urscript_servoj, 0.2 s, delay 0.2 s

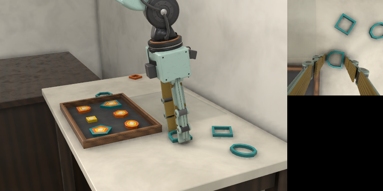R joints 16 75 47 2 50 -11, 1094 -297 31, 13 -1 -99, -11 -99 0, 71. Torso joints 230. Camera 647 -1132 459, 36 87 -33, 92 -39 -3
servoj([0.2798, 1.3112, 0.8283, 0.0326, 0.8687, -0.1923])
rq_move(151)
set_torso([0.230])

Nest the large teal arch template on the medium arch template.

servoj([0.2798, 1.3137, 0.8281, 0.0328, 0.8655, -0.1924])
rq_move(186)
